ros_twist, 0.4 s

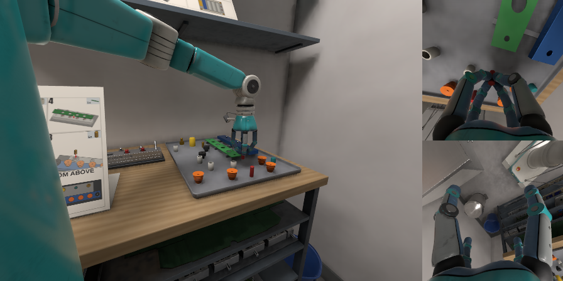R 448 -181 1048, 0 0 -100, 0 100 0, 126, tips 0 -73 123, 72 0 123, 0 72 123, -72 0 123. L 568 407 937, 1 -1 -100, 73 69 0, 7, tips 0 9 123, 11 0 123, 0 -12 123, -9 0 123. Base. Head 50 15. Camera 137 72 1119, 62 74 -26, 77 -64 0

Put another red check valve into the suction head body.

right_twist: {linear: {x: 0.000, y: 0.000, z: 0.000}, angular: {x: 0.00, y: 0.00, z: 0.00}}
right_gripper: {position: 0.126}
right_thumb: {thumb_x: 0.000, thumb_y: 0.000, thumb_z: 0.000}
right_index: {index_x: 0.000, index_y: 0.000, index_z: 0.000}
right_middle: {middle_x: 0.000, middle_y: 0.000, middle_z: 0.000}
right_ring: {ring_x: 0.000, ring_y: 0.000, ring_z: 0.000}
left_twist: {linear: {x: -0.001, y: 0.001, z: 0.060}, angular: {x: 0.00, y: 0.00, z: 0.00}}
left_gripper: {position: 0.000}
left_thumb: {thumb_x: 0.000, thumb_y: -0.005, thumb_z: -0.004}
left_index: {index_x: -0.008, index_y: 0.000, index_z: -0.004}
left_middle: {middle_x: 0.000, middle_y: 0.009, middle_z: -0.004}
left_ring: {ring_x: 0.008, ring_y: 0.000, ring_z: -0.005}
cmd_vel: {linear: {x: 0.000, y: 0.000}, angular: {z: 0.000}}
head: {pan: 0.00, tilt: 0.00}
